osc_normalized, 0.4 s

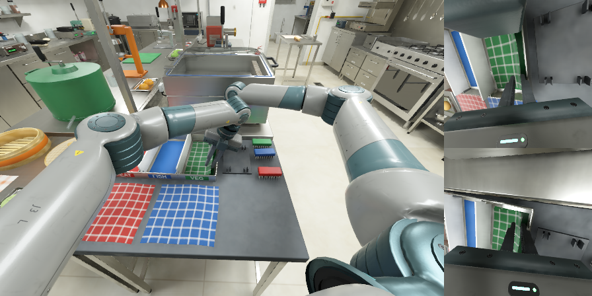R 704 -260 38, 18 32 -93, -44 -82 -36, 15. L 587 -198 37, 17 32 -93, -44 -82 -36, 16. Base. Camera 133 -39 541, 68 -32 -66, -42 -91 0

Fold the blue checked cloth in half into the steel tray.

[0.002, -0.004, 0.208, -0.235, 0.128, 0.000, 0.77, -0.001, 0.005, 0.213, -0.233, 0.127, -0.001, 0.76, 0.000, 0.000, 0.000]
